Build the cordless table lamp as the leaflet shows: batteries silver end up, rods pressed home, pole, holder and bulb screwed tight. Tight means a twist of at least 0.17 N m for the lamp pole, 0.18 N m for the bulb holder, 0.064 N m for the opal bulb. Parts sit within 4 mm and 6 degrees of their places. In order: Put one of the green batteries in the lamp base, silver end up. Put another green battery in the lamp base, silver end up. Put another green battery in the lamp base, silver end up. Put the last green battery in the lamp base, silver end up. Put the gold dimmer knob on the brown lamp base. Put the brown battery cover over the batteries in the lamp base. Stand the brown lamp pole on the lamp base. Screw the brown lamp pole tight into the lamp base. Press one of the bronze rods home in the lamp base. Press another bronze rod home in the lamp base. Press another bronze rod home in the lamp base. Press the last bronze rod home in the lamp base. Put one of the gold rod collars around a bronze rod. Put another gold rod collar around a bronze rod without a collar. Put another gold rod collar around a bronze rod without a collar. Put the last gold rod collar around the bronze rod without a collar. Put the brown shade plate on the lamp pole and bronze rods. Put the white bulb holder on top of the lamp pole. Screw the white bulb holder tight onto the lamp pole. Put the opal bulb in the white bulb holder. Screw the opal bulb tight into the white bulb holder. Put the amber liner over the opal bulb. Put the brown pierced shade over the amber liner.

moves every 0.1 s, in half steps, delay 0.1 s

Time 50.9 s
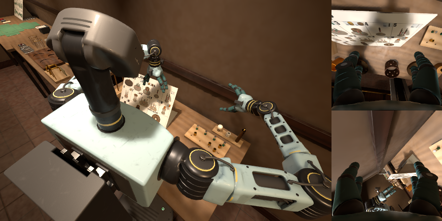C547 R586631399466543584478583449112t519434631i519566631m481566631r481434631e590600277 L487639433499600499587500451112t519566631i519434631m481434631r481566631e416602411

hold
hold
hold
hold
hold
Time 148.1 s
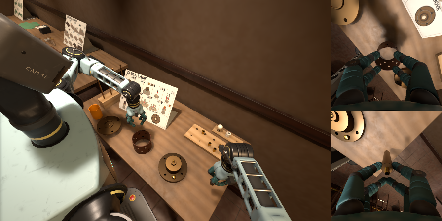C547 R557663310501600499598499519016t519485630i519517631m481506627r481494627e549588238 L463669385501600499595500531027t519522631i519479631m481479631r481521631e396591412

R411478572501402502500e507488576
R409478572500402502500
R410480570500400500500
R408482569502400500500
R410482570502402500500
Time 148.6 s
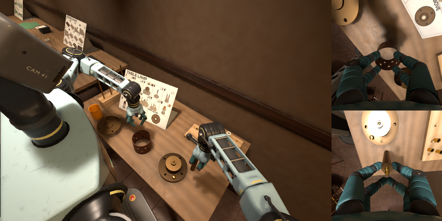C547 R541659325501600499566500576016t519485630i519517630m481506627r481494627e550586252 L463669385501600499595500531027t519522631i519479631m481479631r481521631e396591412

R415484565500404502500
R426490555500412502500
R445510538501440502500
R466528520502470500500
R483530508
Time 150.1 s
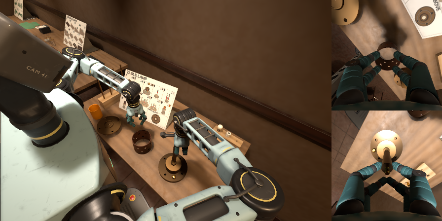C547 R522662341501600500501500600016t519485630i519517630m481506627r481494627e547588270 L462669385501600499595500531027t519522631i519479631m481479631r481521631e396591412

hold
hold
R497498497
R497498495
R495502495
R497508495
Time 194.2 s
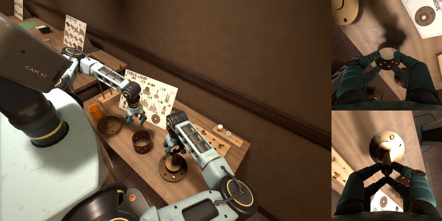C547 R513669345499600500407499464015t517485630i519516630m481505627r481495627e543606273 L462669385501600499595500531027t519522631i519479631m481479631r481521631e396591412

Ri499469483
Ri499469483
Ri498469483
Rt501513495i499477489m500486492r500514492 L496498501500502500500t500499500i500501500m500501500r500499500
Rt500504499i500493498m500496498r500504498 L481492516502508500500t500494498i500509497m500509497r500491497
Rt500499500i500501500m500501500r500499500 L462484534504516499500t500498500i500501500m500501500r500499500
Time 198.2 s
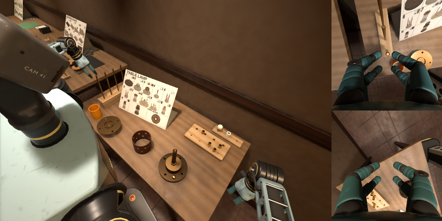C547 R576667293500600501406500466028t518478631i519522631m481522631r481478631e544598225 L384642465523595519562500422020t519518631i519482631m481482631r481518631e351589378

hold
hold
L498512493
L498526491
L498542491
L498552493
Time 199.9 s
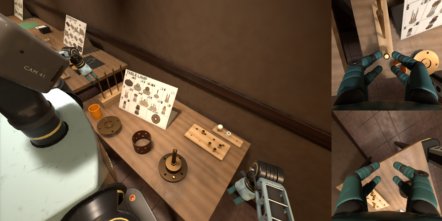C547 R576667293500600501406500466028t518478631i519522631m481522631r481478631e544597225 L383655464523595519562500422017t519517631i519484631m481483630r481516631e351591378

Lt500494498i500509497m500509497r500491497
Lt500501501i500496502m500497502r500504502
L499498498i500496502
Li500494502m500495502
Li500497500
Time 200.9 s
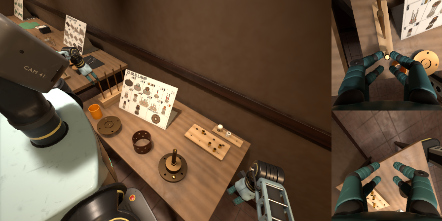C547 R576667293500600501406500466028t518478631i519522631m481522631r481478631e544597225 L384655464523595519562500422008t519512631i519488631m481488631r481511631e351591379

Lt500499500i500501500m500505500r500494500
Lm500505500r500494500
Lm500505500
Lt500495498i500507497m500505498r500495497
Lt500490496i500514494m500511494r500488493
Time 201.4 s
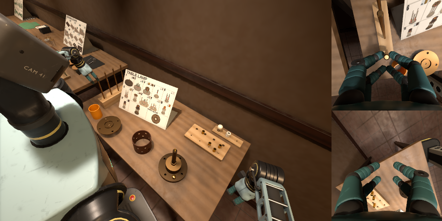C547 R576667293500600501406500466028t518478631i519522631m481522631r481478631e544597225 L384655464523595519562500422008t519512632i519488632m481492632r481506632e351591379

Lt500486494i500521490m500518490r500482489
Lt500487494m500517490
hold
L500496498
L500492498
L500484498
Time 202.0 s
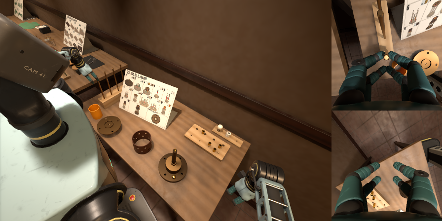C547 R576667293500600501406500466028t518478631i519522631m481522631r481478631e544597225 L384655464523596519562500422004t519510631i519489631m481494630r481505630e351591379

L499474498
L499458498
L497442497
L497424497
L497408495e499494498
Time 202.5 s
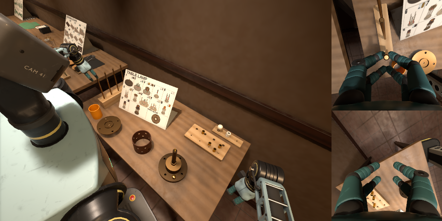C547 R576667293500600500406500466028t518478631i519522631m481522631r481478631e544597225 L384649465523595519562501422004t519510631i519489631m481494630r481504630e351590378

L501394494e502492507
L505384495e504488509
L515380491e507484514
L524382486e510488519
L539390475
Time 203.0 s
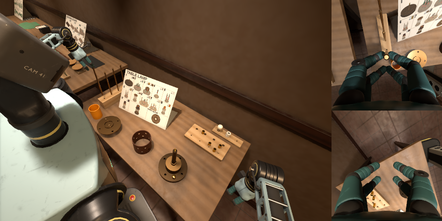C547 R576667293500600500406500466028t518478631i519522631m481522631r481478631e544598225 L384627464523595519562501422004t519510631i519489631m481494630r481504630e351588379

L552402466
L568420453
L583436443
L596454432
L608468426e507500514
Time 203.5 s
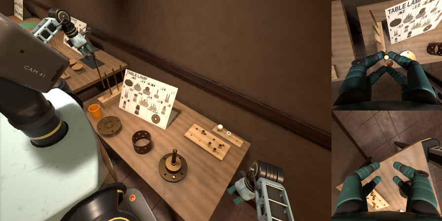C547 R576667293500600500406500466028t518478631i519522631m481522631r481478631e544597225 L396608457523595519562501422004t519510631i519489631m481494630r481504630e352585381

L613480424e510502517
L616488425e514502524
L618494425e521498532
L620498426
L621500424
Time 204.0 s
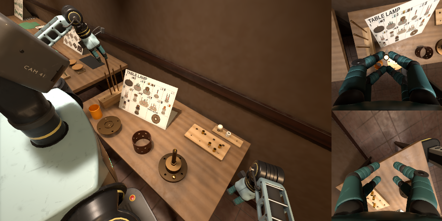C547 R576667293500600500406500466028t518478631i519522631m481522631r481478631e544597225 L422603440522596520562502422004t519509631i519489631m481494630r481504630e356585386

L621500422
L618500419
L618498419
L618498419
L620498419
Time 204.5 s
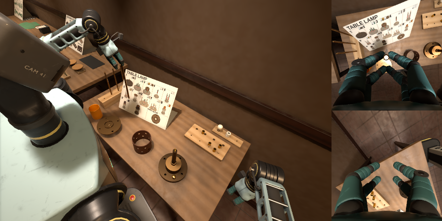C547 R576667293500600500406500466028t518478631i519522631m481522631r481478631e544597225 L444603425522596519562502422004t519509631i519489631m481494630r481504630e365583396

L620498419
L619500421
L617498423e629490554
L614498424e634486541
L613498422
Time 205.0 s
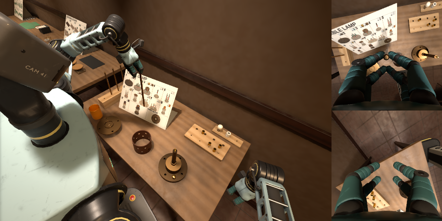C547 R577667293500600500406500466028t518478631i519522631m481522631r481478631e544597225 L472603406522596519562501422004t519509631i519489631m481494630r481504630e395581412

L614498420
L612498417
L608498416e634480491
L605498413e623462478
L600498408e618462468
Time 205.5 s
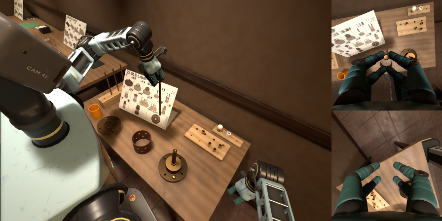C547 R577667293500600501406500466028t518478631i519522631m481522631r481478631e544597225 L496603389522596519562501422004t519509631i519489631m481494630r481504630e425576412

L589496401e614466459
L579494392e604458450
L567494383e595454442
L556498378
L546504376
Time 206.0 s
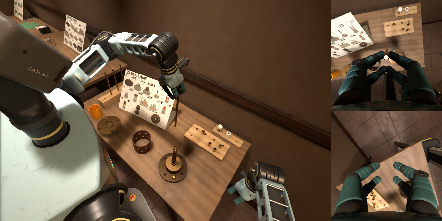C547 R577667293500600501406500466028t518478631i519522631m481522631r481478631e544597225 L513603369522596519562501422004t519509631i519489631m481494630r481504630e444569403

L538510376
L528520381
L521534388
L513554400
L511572416
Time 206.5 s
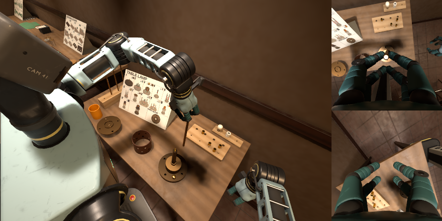C547 R577667293500600501406500466028t518478631i519522631m481522631r481478631e544597225 L522607340522596520562502422004t519509631i519489631m481494630r481504630e463566386

L508588436
L506600454
L504608470
L499608481
L496600491
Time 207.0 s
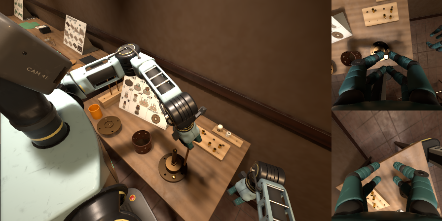C547 R577667293500600501406500466028t518478631i519522631m481522631r481478631e544597225 L524625329522595519562501422004t519509631i519489631m481494630r481504630e469573380

L495588497
L494572500
L493556502
L495540503
L498526501
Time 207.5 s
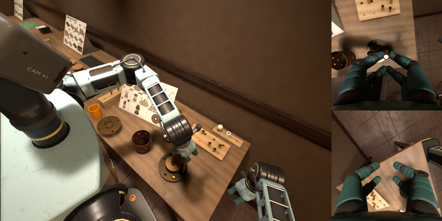C547 R577667293500600501406500466028t518478631i519522631m481522631r481478631e544597225 L524644327523596519562501422004t519509631i519489631m481494630r481504630e471581379

L498514501
hold
hold
hold
hold
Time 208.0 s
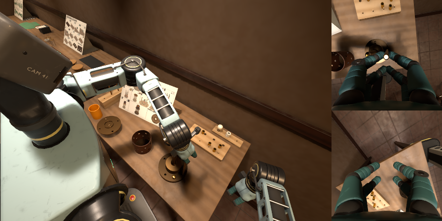C547 R577667293499600501406500466028t518478631i519522631m481522631r481478631e544597225 L524648328523596519562501422004t519509631i519489631m481494630r481504630e471583379

hold
L496498501
L495498503
hold
Lt500488495i500521490
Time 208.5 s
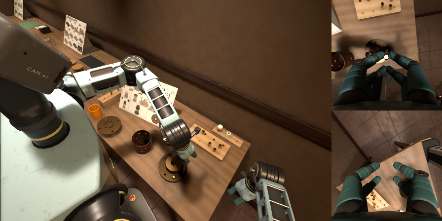C547 R577667293499600501406500466028t518478631i519522631m481522631r481478631e544597225 L524648328523596519562501422004t519509631i519489631m481494630r481504630e471583380

L496498501
hold
hold
hold
hold
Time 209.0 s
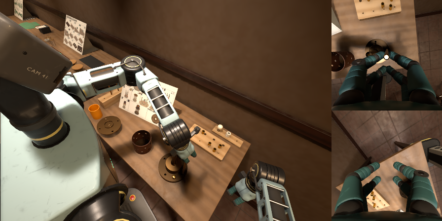C547 R577667293499600501406500466028t518478631i519522631m481522631r481478631e544597225 L523648328523596519562501422004t519510631i519490631m481494630r481504630e471583380

hold
L496500501
L494502500
L494504500
L492506500
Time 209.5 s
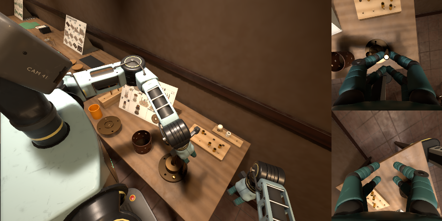C547 R577667293499600501406500466028t518478631i519522631m481522631r481478631e544597225 L523648328523596519562501422004t519510631i519490631m481494630r481504630e471583380

L492506500
L492508500
L494508500
L494510500
L496510501
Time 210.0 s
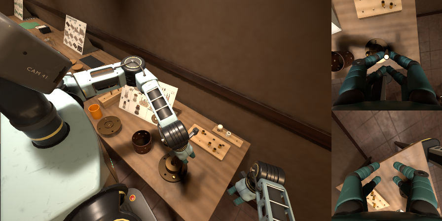C547 R577667293499600501406500466028t518478631i519522631m481522631r481478631e544597225 L522650328523596519562501422004t519510631i519490631m481494630r481504630e471583380

L496512499
L498512500
L498512500
L498512500
L499512498502500500500
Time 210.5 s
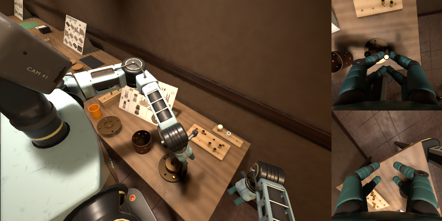C547 R577667293500600501406500466028t518478631i519522631m481522631r481478631e544597225 L522653328523596519562501422004t519510631i519490631m481494630r481504630e471585380

L499512498
L499510498
hold
L496496501
hold
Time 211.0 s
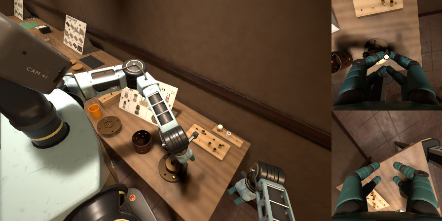C547 R577667293500600501406500466028t518478631i519522631m481522631r481478631e544597225 L523655328523595520562502422004t519510631i519490631m481494630r481504630e471586379

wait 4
L494500500t500491496i500514493m500512494r500488494
Lt500497499i500504498m500504498r500496498
Lt500501500i500499500m500499500r500501500
Lt500503500i500497500m500497500r500503500
Lt500505500i500495500m500494500r500506500
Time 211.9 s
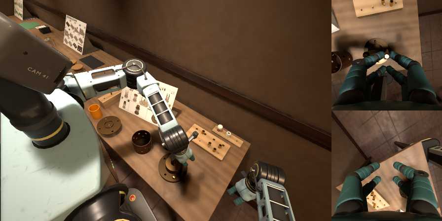C547 R577667293499600501406500466028t518478631i519522631m481522631r481478631e544597225 L523655328523595520562502422007t519512631i519488631m481492631r481506631e471586379

Lt500509499i500491500m500490500r500512500
L498498500t500507500i500494500
Lt500503500
L498494500m500497500
L498474501t500499500
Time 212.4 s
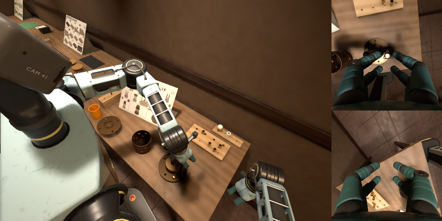C547 R577667293499600501406500466028t518478631i519522631m481522631r481478631e544597225 L523654328522595520562502422023t519520631i519481631m481482631r481518631e471586379

L498448501
L496420501
L490404506
L474408530
L452426558
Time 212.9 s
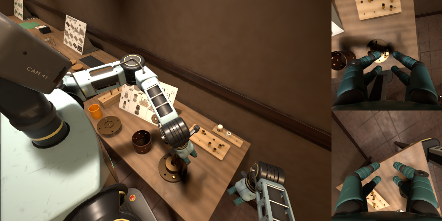C547 R577667293499600501406500466028t518478631i519522631m481522631r481478631e544597225 L522641328523595520562501422022t519519631i519481631m481481631r481518631e469578381

L432456588
L418482603
L412500610
L410506611
L410508611
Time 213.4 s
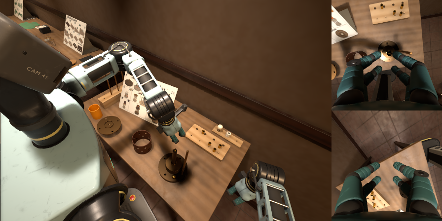C547 R577667293499600501406500466028t518478631i519522631m481522631r481478631e544597225 L510634345524595519562500421022t519519631i519481631m481481631r481518631e456576397

L411510613
L410510617
L410510619
L410510617
L411510615
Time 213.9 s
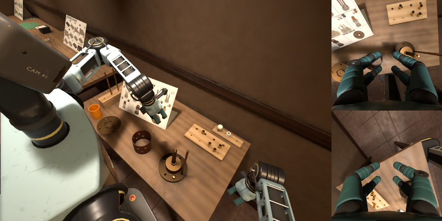C547 R577667293499600501406500466028t518478631i519522631m481522631r481478631e544597225 L490635373523595519562501421022t519519631i519481631m481481631r481518631e418580413

L411508613
L411508615500500502500
L413508614
L412508612
L410506609
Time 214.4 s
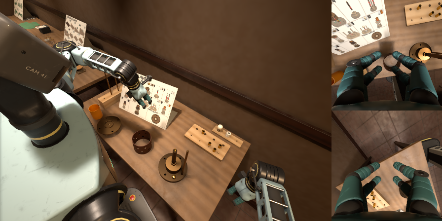C547 R576667293499600501406500466028t518478631i519522631m481522631r481478631e544597225 L474637395523595518562500421022t519519631i519481631m481481631r481518631e390584411

L407506606502498500500
L403506603
Re501498502 L398508600e418518432
L399508598e435518438
L399508598e446518443
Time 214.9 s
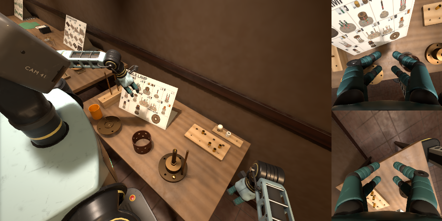C547 R576667293500600501406500466028t518478631i519522631m481522631r481478631e544597225 L453639421523595519562500422022t519519631i519481631m481481631r481518631e363588394

L397508595e457512450
L395508595e469512459
L394508592
L394504592
L394504592
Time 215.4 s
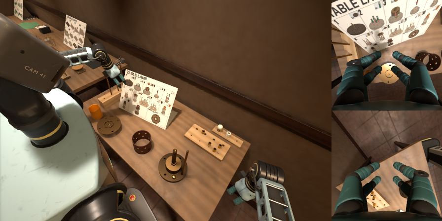C547 R576667293500600501406500466028t518478631i519522631m481522631r481478631e544597225 L433641440523595518562500422022t519519631i519481631m481481631r481518631e356590386

L394504592e497502495
L393504594e506506508
L393504594
L396504593
L401504588
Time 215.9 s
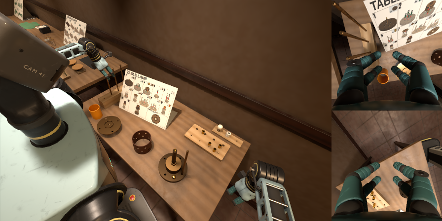C547 R576667293500600501406500466028t518478631i519522631m481522631r481478631e544597225 L408642463524595518562500422022t519519631i519481631m481481631r481518631e356590386

L420502572
L441500553
L467498531
L483498516
hold
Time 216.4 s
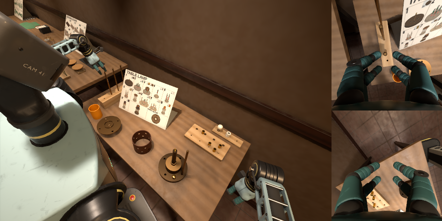C547 R576667293500600500406500466028t518478631i519522631m481522631r481478631e544597225 L394643477523595518562500422022t519519631i519481631m481481631r481518631e360589391

L500498500500500500500
hold
hold
hold
hold
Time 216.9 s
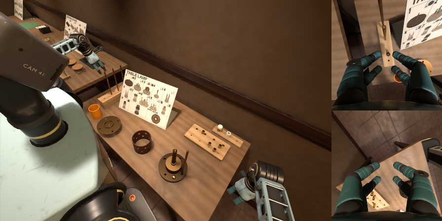C547 R576667293500600501406500466028t518478631i519522631m481522631r481478631e544597225 L394643477523595518562500422022t519519631i519481631m481481631r481518631e360589391

hold
L501498496
L501496494
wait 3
L502514492e499508498
L502528490
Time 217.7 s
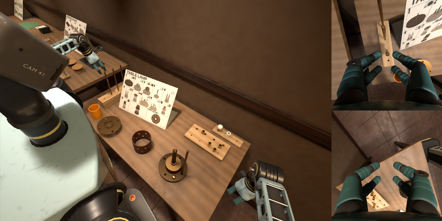C547 R576667293500600501406500466028t518478631i519522631m481522631r481478631e544597225 L394642477523595518562500422022t519519631i519481631m481481631r481518631e360589391

L501544490
L498550491
L500550494
L499544496
L500530498
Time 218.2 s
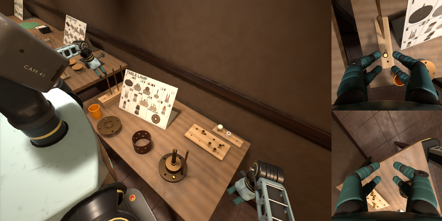C547 R576667293500600501406500466028t518478631i519522631m481522631r481478631e544597225 L395652476523596518562500422022t519519631i519481631m481481631r481518631e360590391

hold
L499504498
hold
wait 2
L500498500t500496500i500504500m500503500r500497500
L500498502t500496499i500506498m500505499r500495499
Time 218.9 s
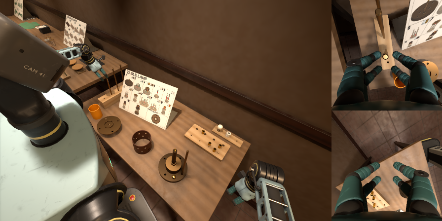C547 R576667293500600501406500466028t518478631i519522631m481522631r481478631e544597225 L395655476523595518562500422022t519519631i519481631m481481631r481518631e360590391

L500498502t500497500i500503500m500503500r500498500
Lt500496499i500506498m500505499r500495499
Lt500501500i500499500m500499500r500501500
Lt500501501i500499501m500499501r500501501
Lt500501501
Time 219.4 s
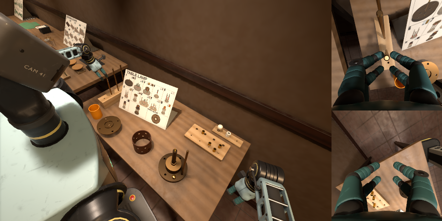C547 R576667293500600501406500466028t518478631i519522631m481522631r481478631e544597225 L395655476523595518562500422014t519516631i519486630m481485630r481515630e360590392

hold
hold
hold
hold
Lt500494500i500506500m500505500r500495500
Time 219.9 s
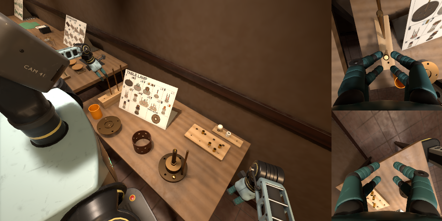C547 R576667293500600501406500466028t518478631i519522631m481522631r481478631e544597225 L395655476523595518562500422015t519515631i519485631m481484631r481516631e360590391

hold
Lt500494500i500506500m500506500r500495500
Lt500499500i500501500m500506500r500495500
Lt500500499i500501499m500506500r500495500
Lm500506500r500495500
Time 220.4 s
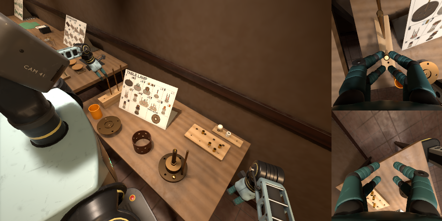C547 R576667293500600501406500466028t518478631i519522631m481522631r481478631e544597225 L395655476523595518562500422008t519511632i519488632m481492631r481509631e360590391

Lt500496499i500506498m500503499r500498499
Lt500491497i500513495m500509495r500491495
Lt500486494i500519491m500515491r500484491
Lt500485493i500521490m500517490r500482490
Lt500486494r500483491
hold
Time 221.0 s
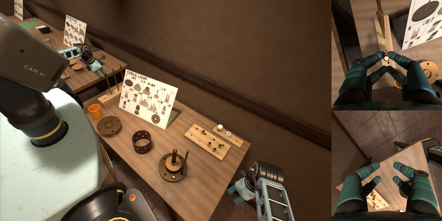C547 R576667293500600500406500466028t518478631i519522631m481522631r481478631e544597225 L395655476523595518562500422004t519509631i519489631m481495630r481506630e360590391

Lt500487494
hold
L499494498
L499488498
L499480496
L501464496
L501450496
